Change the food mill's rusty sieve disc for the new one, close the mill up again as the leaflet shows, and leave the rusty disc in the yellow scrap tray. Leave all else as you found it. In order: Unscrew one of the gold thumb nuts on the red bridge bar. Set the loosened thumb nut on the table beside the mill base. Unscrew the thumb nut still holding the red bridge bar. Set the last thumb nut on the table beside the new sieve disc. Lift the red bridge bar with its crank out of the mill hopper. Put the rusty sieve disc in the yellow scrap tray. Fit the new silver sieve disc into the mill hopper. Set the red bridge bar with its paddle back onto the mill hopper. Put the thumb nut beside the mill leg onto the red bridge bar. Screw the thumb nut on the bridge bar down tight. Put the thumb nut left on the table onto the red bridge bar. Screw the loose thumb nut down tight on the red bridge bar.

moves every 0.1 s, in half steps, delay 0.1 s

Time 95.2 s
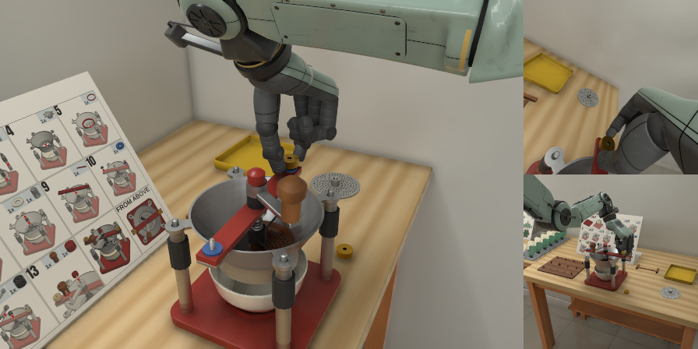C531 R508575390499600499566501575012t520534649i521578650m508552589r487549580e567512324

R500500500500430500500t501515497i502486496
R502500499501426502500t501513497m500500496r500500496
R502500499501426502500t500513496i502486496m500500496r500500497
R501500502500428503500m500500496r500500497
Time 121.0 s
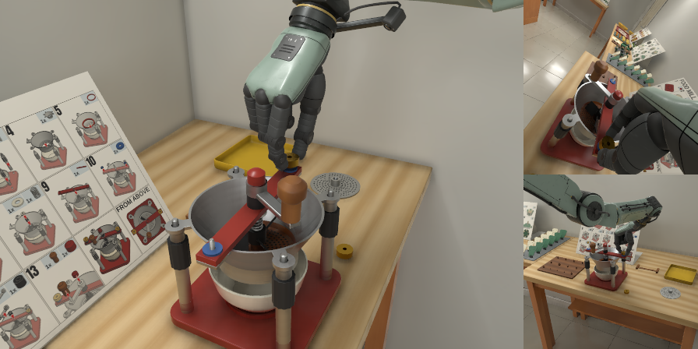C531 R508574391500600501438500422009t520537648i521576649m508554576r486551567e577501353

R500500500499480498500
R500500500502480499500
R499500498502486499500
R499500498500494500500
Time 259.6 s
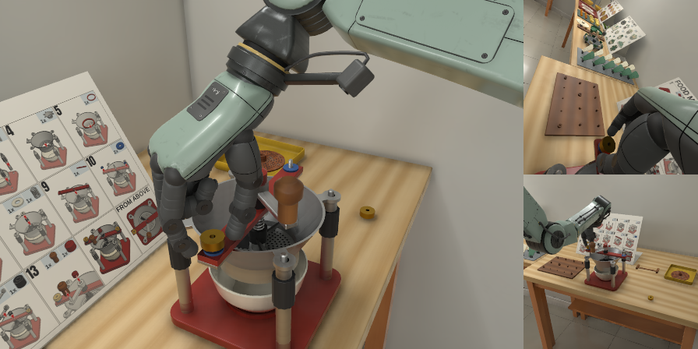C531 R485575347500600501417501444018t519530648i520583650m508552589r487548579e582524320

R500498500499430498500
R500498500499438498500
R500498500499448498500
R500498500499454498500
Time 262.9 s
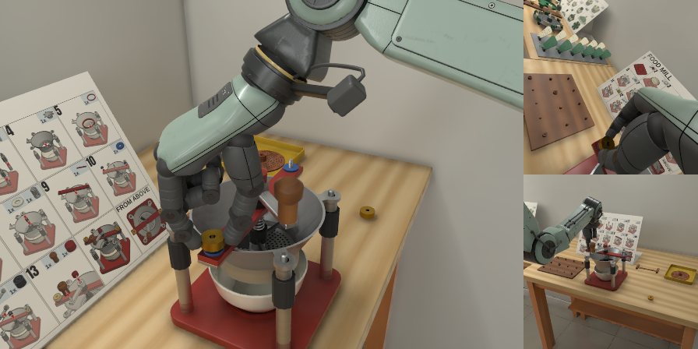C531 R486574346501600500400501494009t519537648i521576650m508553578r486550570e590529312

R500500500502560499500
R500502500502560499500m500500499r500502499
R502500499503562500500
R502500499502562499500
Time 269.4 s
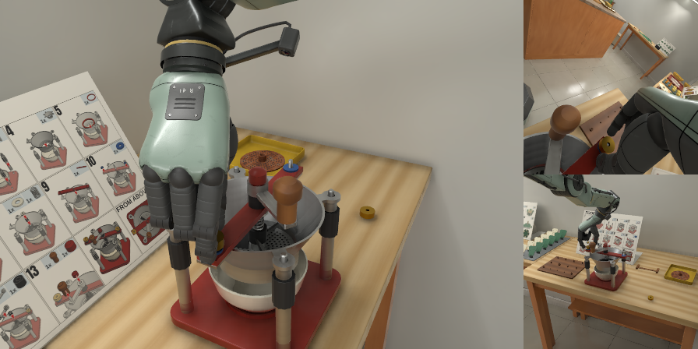C531 R485574347500600501492501400018t519530648i520583650m508552590r487548580e551486337

R500502500500502500500t500504500i500494500
Rt500504500i501494500
R501500502500506500500t500499500i500498499
R501500502500510500500t501504499i501493498m500500499r500500499
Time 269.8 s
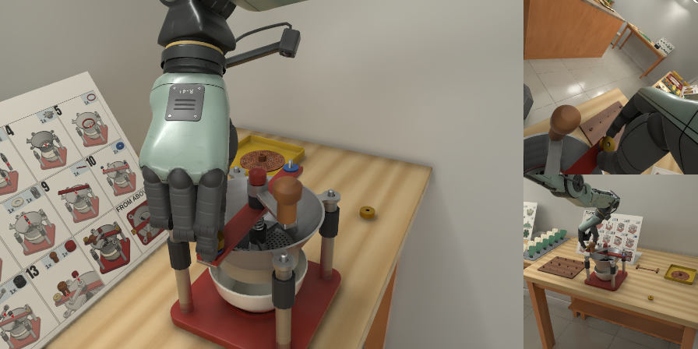C531 R485575347500600501491501400012t519534649i521577651m508552590r487548580e552487336

R500500500500518500500t502510497i502488496m501500496r500500496
R500498500500524500500t502515496i503484495
R501498502498528501500m500500496r500500496
R501500502498538501500m500500496r500500497
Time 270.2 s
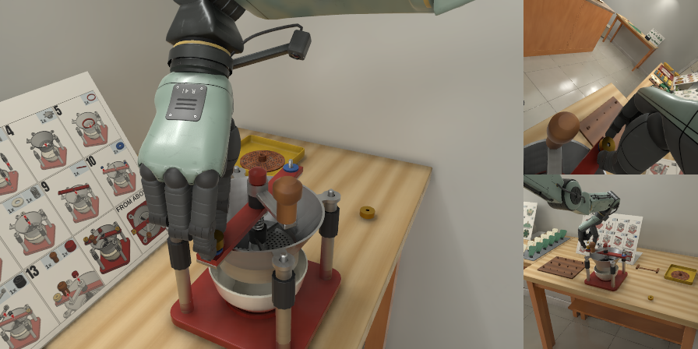C531 R485575347501600501478501402010t519535648i521575650m508552587r487548576e558497334

R500498500500546500500t502512497i501488496m500500496r500500497
R502498499500550500500t502513497i501486496m500500496r500501497
R500500500501556502500m500500496r500501497
R501500502501564502500m500500496r500501497
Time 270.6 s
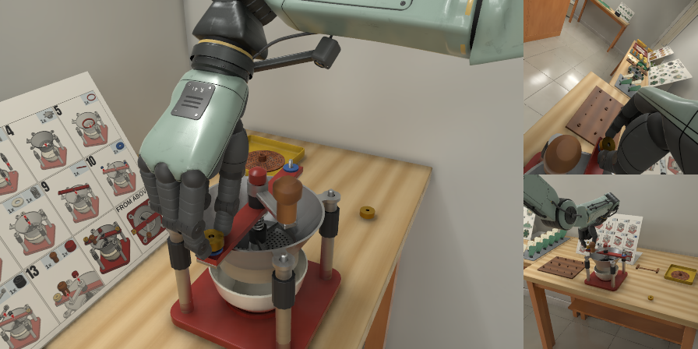C531 R485575346501600500447501415010t519535648i521575650m508552582r487549573e569511329

R501500502500572500500m500500496r500501497
R501500502500574500500
R501500502501572502500i502485495m500501498r500501498
R500500500501570502500
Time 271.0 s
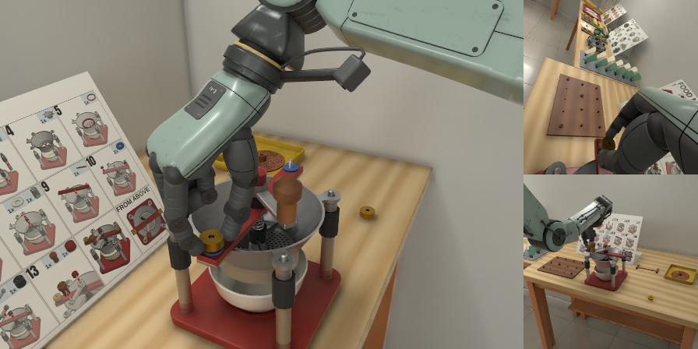C531 R485575347501600500412501453009t520536648i521576650m508552577r486550569e582524320

R500500500501568502500
R502500499500564500500
R502500499500562500500
R500500500503562500500
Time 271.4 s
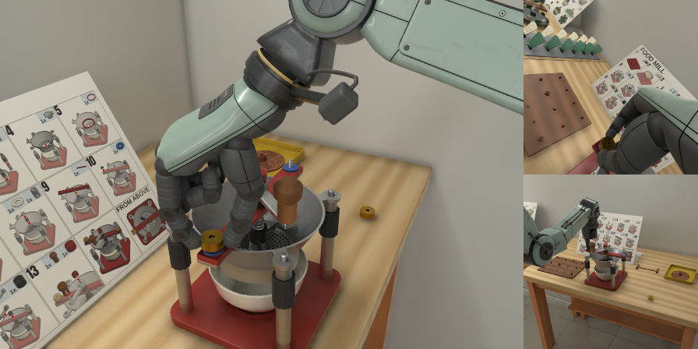C531 R485575346501600499400501504010t520535648i521575650m508553576r486551568e591530311

R500500500503560500500
R502500499500560500500
R502500499500560500500
R500500500502562499500
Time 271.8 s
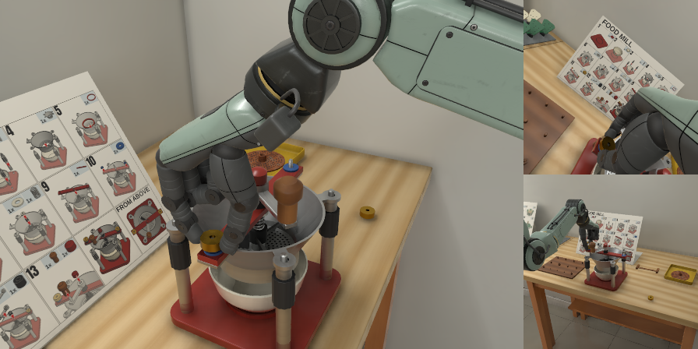C531 R485575346500600499413501549010t520535648i521575650m508553576r486551568e593532305

R500500500502562499500
R502500499502564499500
R502502499500566500500
R502502499499568498500
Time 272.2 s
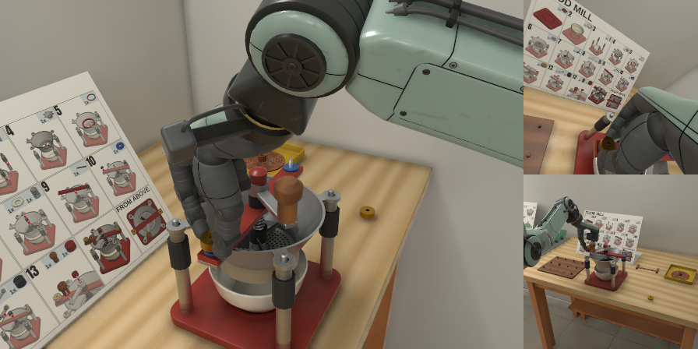C531 R485575346500600499446500584010t520535648i521575650m508553576r486551568e588531302

R502502499500572497500
R502502499500576497500
R502502499500576497500
R500502497499572498500
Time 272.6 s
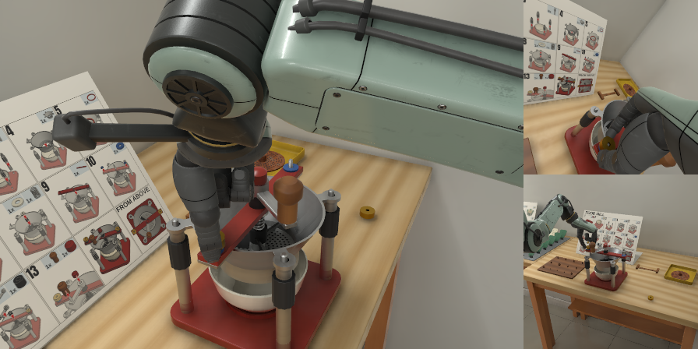C531 R485575346499600499498501600010t520535648i521575650m508553576r486551568e575524301

R500500497499570498500
R500500497499562498500
R500502497499550498500
R502500499499530498500
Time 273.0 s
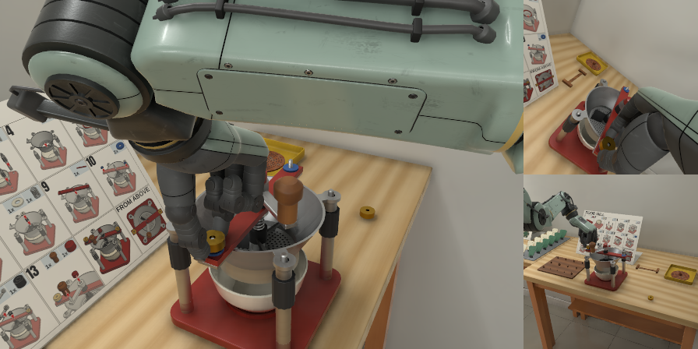C531 R485575346499600500549501587010t520535648i521575650m508553576r486551568e559511303

hold
hold
Rt501511497i502489497r500501500
R499500498500498500500t500504499i500496499
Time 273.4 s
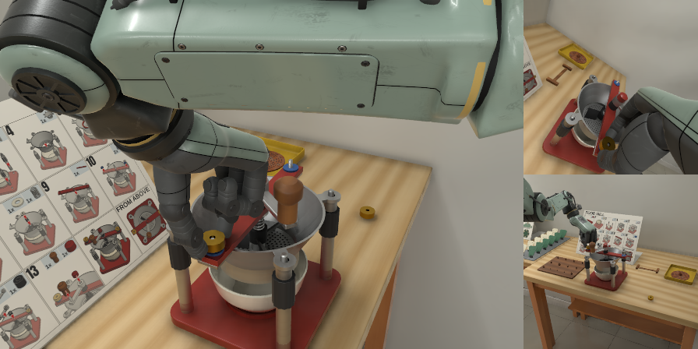C531 R485575346500600500560501580010t520535648i521575650m508553576r486551568e554506304

R499500498500494500500t499500500i500501500r500499500
R500500497500488500500t500499500r500499500
R502500499500476500500t500499500
R501502502500460500500t500498500i500500499
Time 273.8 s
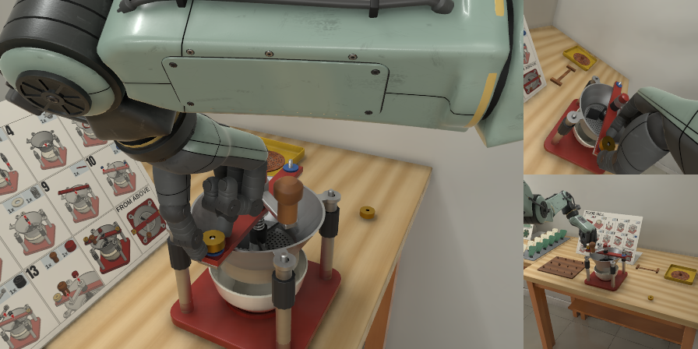C531 R485575346500600500554500584012t520534648i521578650m508553576r486550568e556508304

R500500500498444501500t500497500i499502500
R500500500498434501500t500497500i499503500
R501500502501428502500
R501500502501424502500i500502500m500499504r500499503
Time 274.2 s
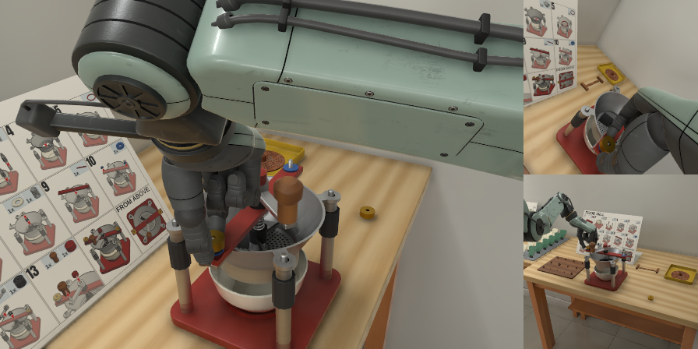C531 R485575346500600499513501599016t520531648i520580650m508553576r486550568e568519301

R501502502501424502500m500500507r500499506
R500502500500428503500m500500507r500498509
R498500501498430501500i500501500m500500505r500499507
R498500501498432501500m499501504r500499505
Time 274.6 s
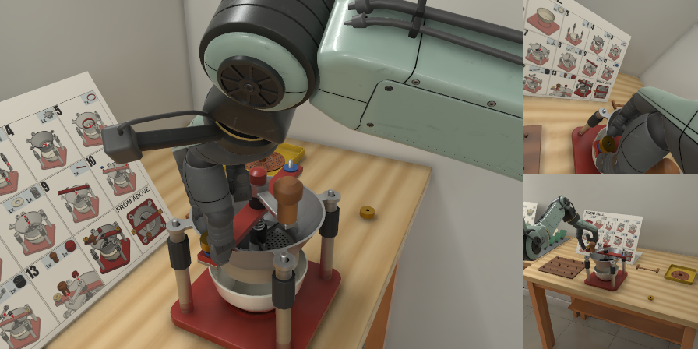C531 R486575346501600499457501590017t520531648i520582650m508553583r487549575e584529301

R498500501500436503500m500500503r500500503
R500500500500438503500m500500503
R500500500498438501500m500500503
R500500500498440501500
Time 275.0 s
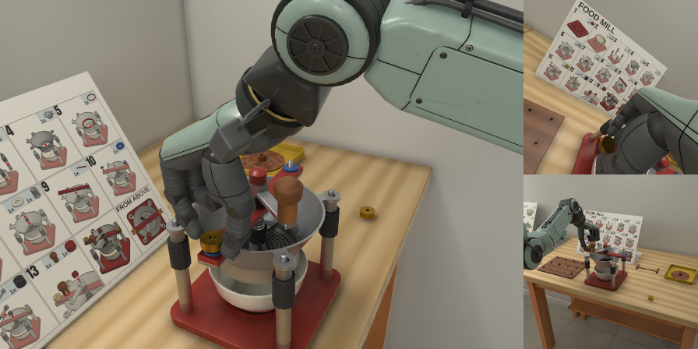C531 R486575346501600500419501559018t520531648i520583650m508553587r487548579e592532303

R498500501498440501500m500500502
R498500501498438501500
R498500501497438500500
R500500500497438500500
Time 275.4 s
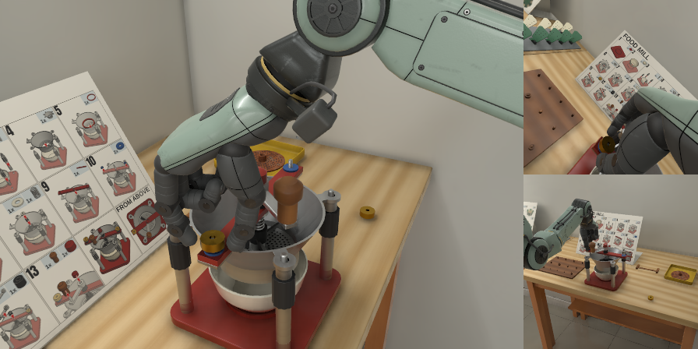C531 R486575346501600501401501515018t520531648i520583650m508553589r487548579e593532308

R500500503497436500500
R500500503497436500500
R498498501497432500500
R500500500497428500500
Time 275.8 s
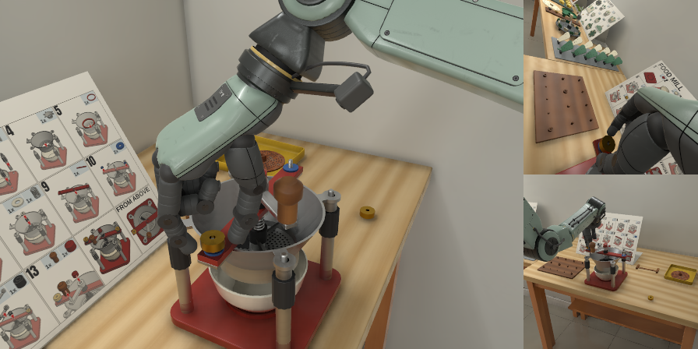C531 R486575347501600501406501466018t520531648i520583650m508553589r487548579e587527316

R498498501497428500500
R500498500499428498500
R500498500499434498500
R500498500499442498500
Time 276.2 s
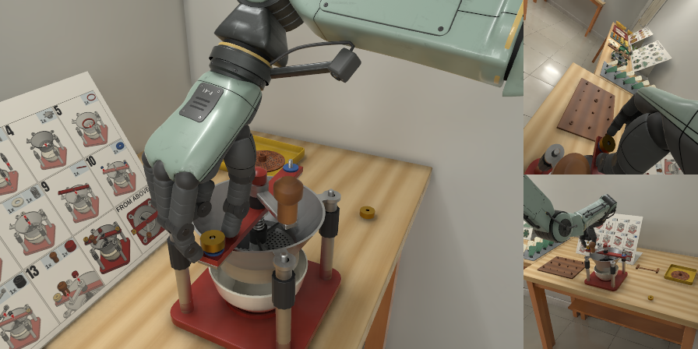C531 R485575347500600501438501422018t520531648i520583650m508553589r487548579e575517326

R500498500499450498500
R500498500499454498500
R498498501499464498500
R500496500500474500500
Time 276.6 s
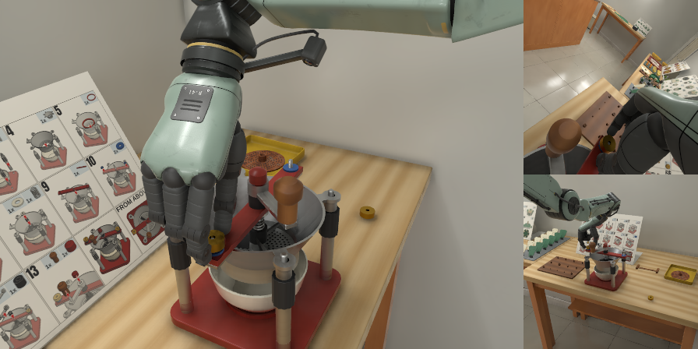C531 R485575347500600501471501404018t520531648i520583650m508553589r487548579e562503333

R500498500500480500500
R500500500502480499500
R500498500502480499500
R500498500500486500500
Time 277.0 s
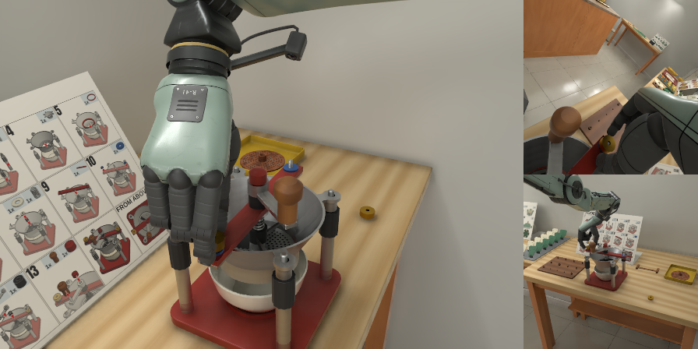C531 R485575347500600501488501401018t520531648i520583650m508553589r487548579e554492336

R500498500
hold
hold
hold
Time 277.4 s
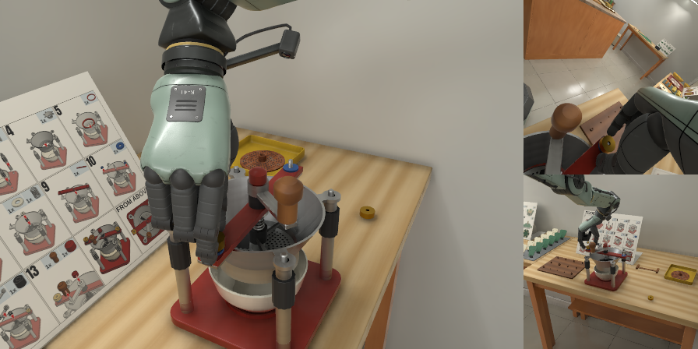C531 R485575347500600501492501400018t520531648i520583650m508553589r487548579e551485337

R500500500500502500500t500503500i500497500
Rt500504500i500496500
R502500499500502500500i500496500
R502500499500506500500t500503500i500496500
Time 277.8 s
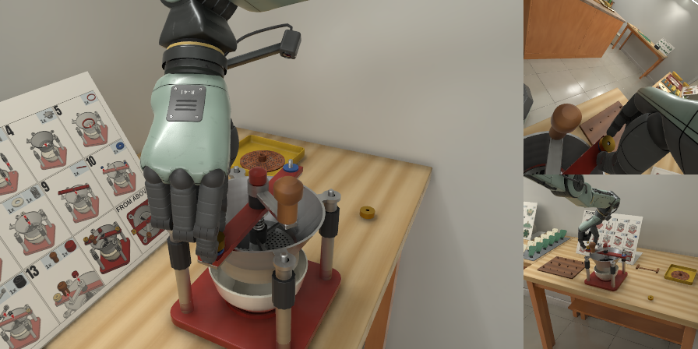C531 R485575347500600501491501400013t520533648i520580650m508553589r487548579e552486337

R502500499500510500500t500503500i501496500
R500500500500518500500t500503500i501496500
R500500500500526500500t500501500i500498500
R500500500500532500500t501507498i501493498m500500498r500500498
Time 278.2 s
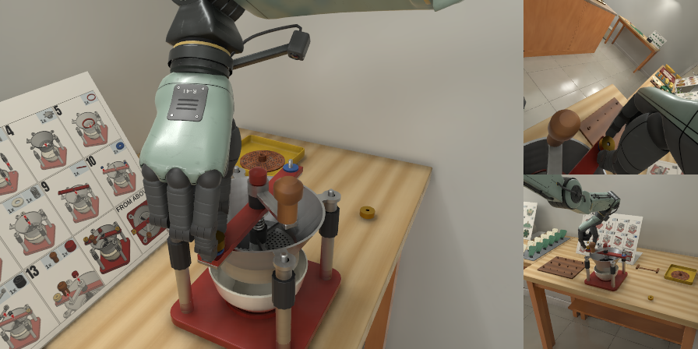C531 R485575347500600501480501402010t519535649i521577650m508553589r487548579e556495335

R500500500500540500500t502513496i502487496m500500496r500500496
R500500500500548500500t502514496i502486496
R500500500498550501500t503514496i502486496m500500496r500500496
R500500500498556501500m500500496r500500497
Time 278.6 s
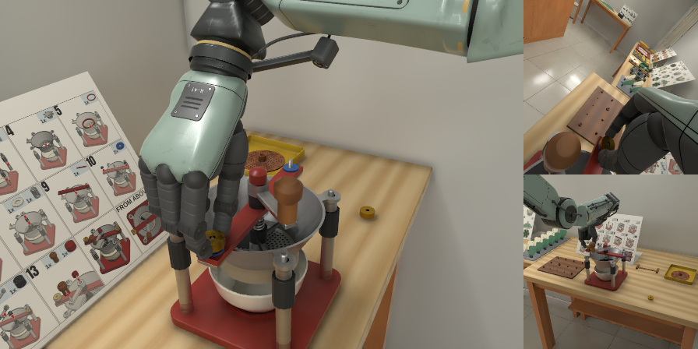C531 R485575347501600501450501413008t518536648i522575650m508553586r487548576e567508330

R500500500500566500500m500500496r500500497
R500500500501570502500t504514496m500500496r500501497
R500500500501572502500
R502500499500572500500m500500496r500501497
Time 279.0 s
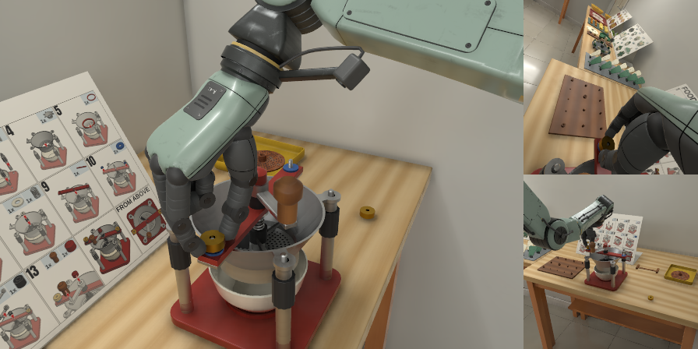C531 R485575347501600500414501448008t518537648i522575650m508553580r487549572e579521322

R500500500500568500500
R500500500501566502500t507514497m500501497r500501497
R500500500503566500500
R500500500502564499500
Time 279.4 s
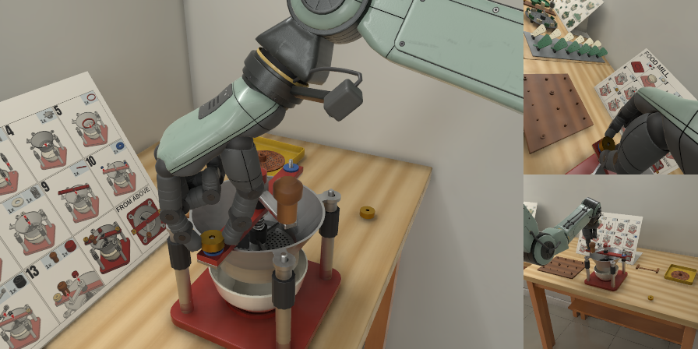C531 R485575347501600500400501498008t516537648i522575650m508554577r486550568e589529313

R500500500500562500500t508515496i500487496r500501499
R500500500501562502500
R502500499502562499500t511515496m500500499
R502500499502562499500
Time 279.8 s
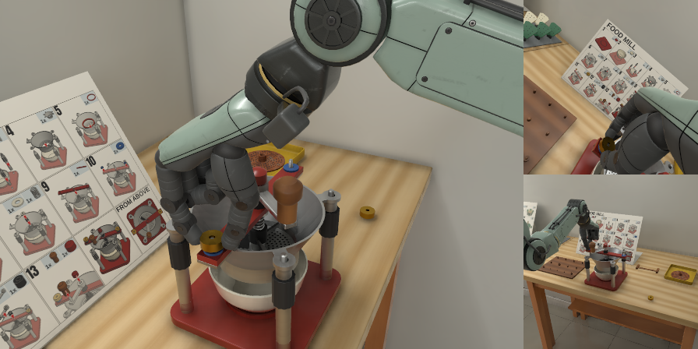C531 R485575346500600499410501544009t514536648i522575650m508554576r486551567e593532306

R501500502502560499500
R501502502502556499500t513516496
R504502502502538499500t505515496
R503500500500516500500
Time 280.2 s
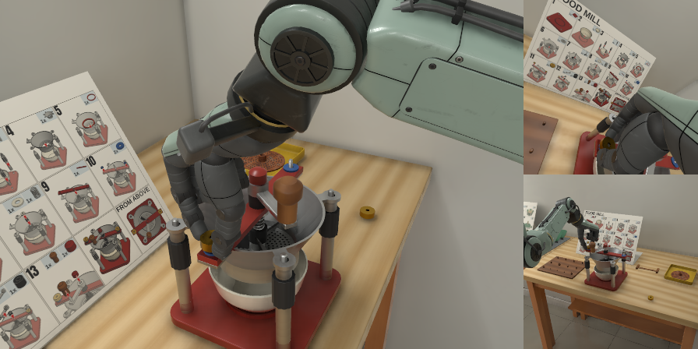C531 R485575346500600500436500577009t521536648i521575650m508554575r486551567e590531303

hold
hold
R500502500500518500500
R500502500500534500500
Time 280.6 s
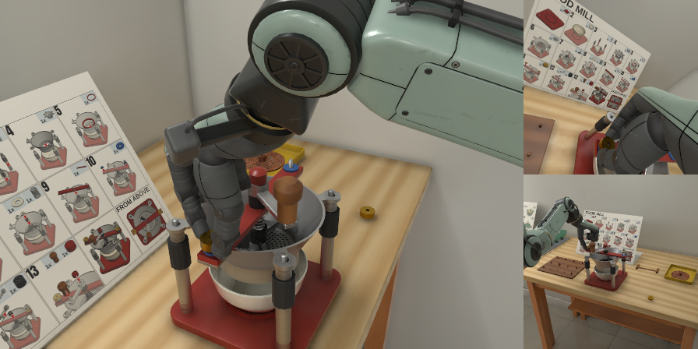C531 R485575346500600499440500580009t521536648i521575650m508554575r486551567e589531302

R500500500499534498500
R500502500500528497500
R500502500502518499500
hold
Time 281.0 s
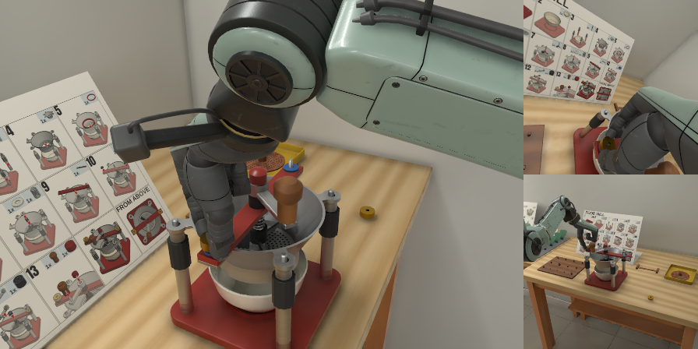C531 R485575346500600499460501592009t518536648i521575650m508554575r486551567e585529301

R501500502
Rt510515496
Rt507511497i501490497
Rt502504499i500497499
R500502500500500500500t499500500i500501500
R502502499
R503498500t501499500i500501500
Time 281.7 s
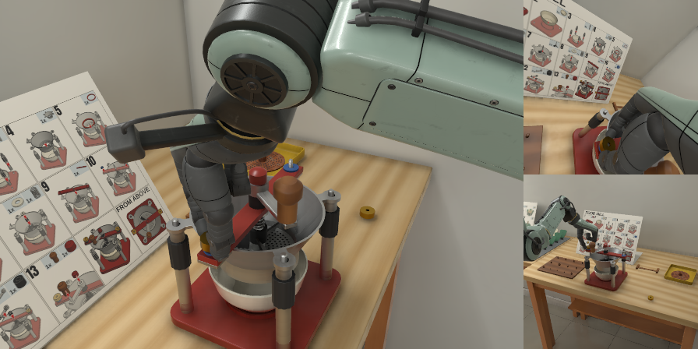C531 R485575346500600500461500592011t517535648i521576650m508554575r486551567e584529301

R501476502500502500500
R504450507t501497500i500502500
R522436528500498500500t501494500i499506500m500499504r500499504
R540436552500496500500t501492500i498509500m500499507r500497507
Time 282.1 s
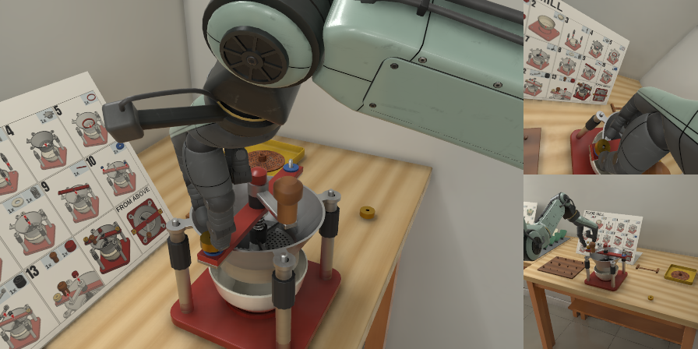C531 R486569347500600500462500592013t517534648i521578650m508554575r486551567e584529301

R555444569499496498500t501494500i499507500m500501508r500498509
R560454578499494498500m500500507r500499507
R563472581500494500500t501499500m500500503r500500505
R566492581500494500500m499500503r500500503
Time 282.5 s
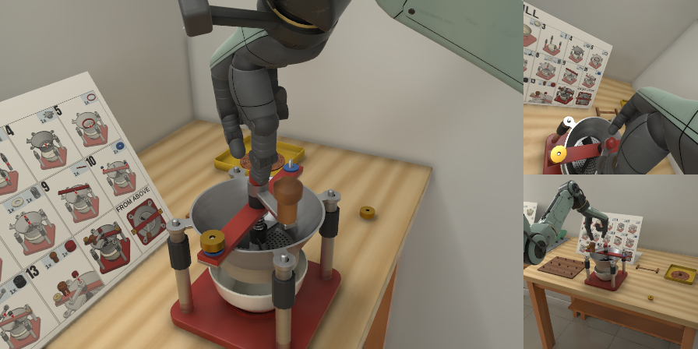C531 R497557361500600499458501591024t518526648i520587650m508554584r487549576e589530306

R568518581500494500500m499500503
R570540583502494499500r500500501
R566554578502496499500m500500502
R560562575500496500500m500500502
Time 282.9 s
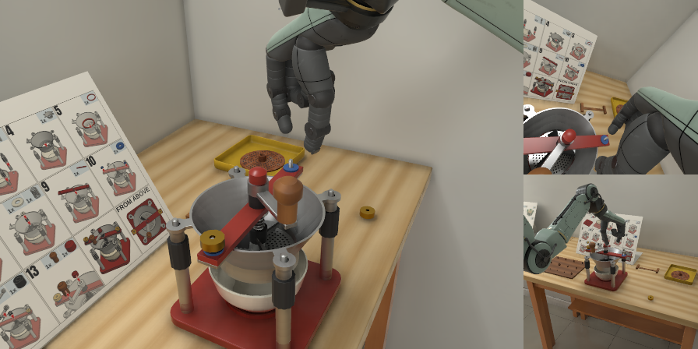C531 R512560379500600499454501589025t519526648i520587650m508553587r487549579e598533311

R558570572500496500500
R555574569503496500500
R552576566503496500500
R550576563501496502500
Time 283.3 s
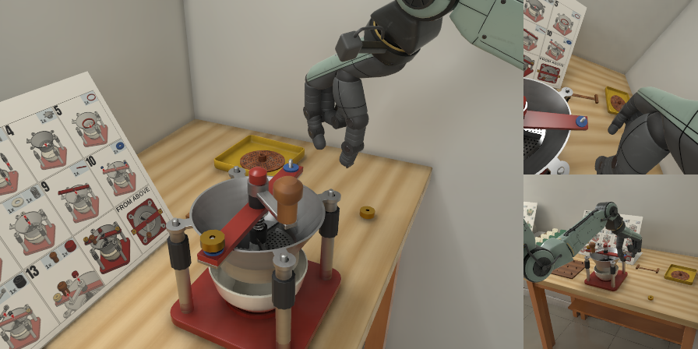C531 R525575395501600499450501587025t519526648i520587650m508553589r487549579e605534314

R548578561501496502500
R548580561501496502500
R546580561503496500500
R543576558503496500500
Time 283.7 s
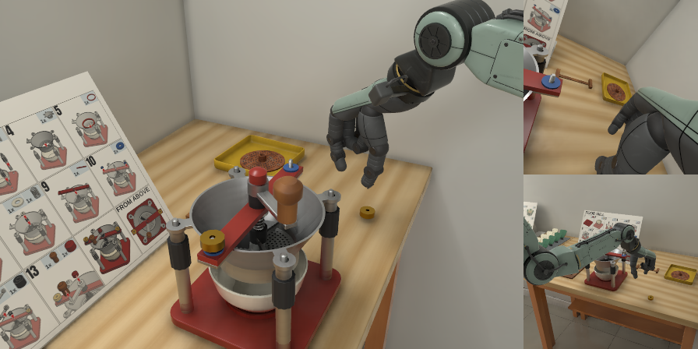C531 R536592409500600498447502585025t519526648i520587650m508553589r487549579e608534319

R534558545
R522538528
R511518512
R503504503
